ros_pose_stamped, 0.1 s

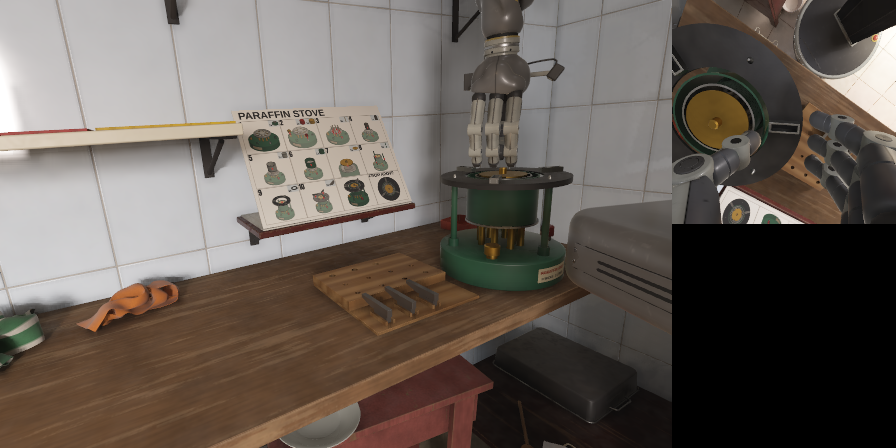R 466 68 286, 3 -2 -100, -78 63 -4, 56, tips 0 -40 176, 30 38 178, 0 39 178, -30 38 178. Base. Camera -228 487 355, 96 -12 -25, -14 -99 -6
pose: {position: {x: 0.4663, y: 0.0679, z: 0.2864}, orientation: {x: -0.432, y: 0.902, z: -0.017, w: 0.008}}
gripper: {position: 0.0563}
thumb: {thumb_x: 0.0000, thumb_y: -0.0404, thumb_z: 0.1756}
index: {index_x: 0.0303, index_y: 0.0380, index_z: 0.1779}
middle: {middle_x: 0.0000, middle_y: 0.0392, middle_z: 0.1785}
ring: {ring_x: -0.0303, ring_y: 0.0383, ring_z: 0.1781}
base: {forward: 0.0000, left: 0.0000, turn_left: 0.000}

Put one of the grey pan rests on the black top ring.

pose: {position: {x: 0.4651, y: 0.0720, z: 0.2864}, orientation: {x: -0.428, y: 0.904, z: -0.017, w: 0.008}}
gripper: {position: 0.0564}
thumb: {thumb_x: 0.0000, thumb_y: -0.0406, thumb_z: 0.1757}
index: {index_x: 0.0303, index_y: 0.0377, index_z: 0.1779}
middle: {middle_x: 0.0000, middle_y: 0.0389, middle_z: 0.1785}
ring: {ring_x: -0.0303, ring_y: 0.0385, ring_z: 0.1781}
base: {forward: -0.0001, left: 0.0000, turn_left: 0.000}
